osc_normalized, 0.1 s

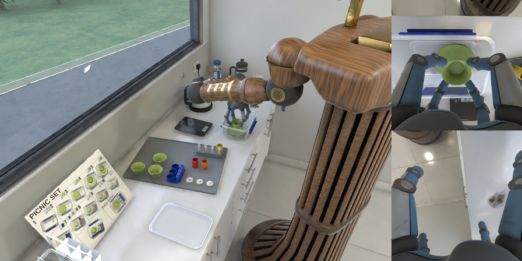R 607 -425 119, -1 2 -100, 90 -43 -2, 195, tips 0 -110 179, 146 0 158, 0 110 179, -146 0 157. L 609 -65 98, -5 0 -100, -96 27 5, 71, tips 0 46 178, 45 0 178, 0 -45 178, -45 0 178. Base. Camera -478 1032 1102, 67 -47 -57, -59 -81 -2

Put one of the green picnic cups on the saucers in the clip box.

[0.000, 0.000, 0.000, 0.000, 0.000, 0.000, -1.00, 0.000, 0.000, 0.000, 0.000, 0.000, 0.000, 0.000, 0.000, 0.000, 0.000, 0.000, 0.000, 0.001, 0.000, -0.032, 0.000, 0.000, 0.000, 0.42, 0.000, 0.000, 0.000, 0.000, 0.000, 0.000, 0.000, 0.000, 0.000, 0.000, 0.000, 0.000, 0.000, 0.000, 0.000]
